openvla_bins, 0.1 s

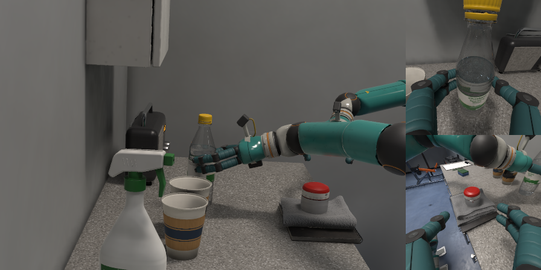R 312 52 1457, -38 57 -73, -92 -13 38, 86, tips 0 -52 145, 12 51 146, -12 50 146. L 1 59 1367, -95 22 24, 19 -22 96, 54, tips 0 37 145, 12 -33 146, -12 -34 147. Camera 503, 5 -97 -24

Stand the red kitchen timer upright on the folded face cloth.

128 128 128 128 128 128 174 128 128 128 128 128 128 128 128 128 123 130 130 128 128 128 78 128 128 128 128 128 128 128 128 128
